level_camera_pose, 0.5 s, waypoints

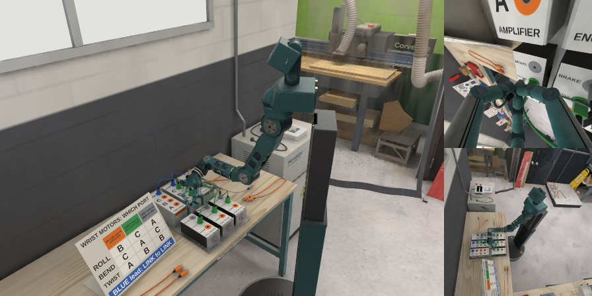R -181 1093 1394, -9 74 -67, 93 31 22, 8, tips 0 -16 152, 6 3 149, -13 7 152. Base. Camera 1252, -1 48 88, 100 2 0
R455773599491574433593531522008t500500500i500500500m500500500 B500500500

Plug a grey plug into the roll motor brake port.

R455776599487575436592533520000t500506497i499500500m508494495
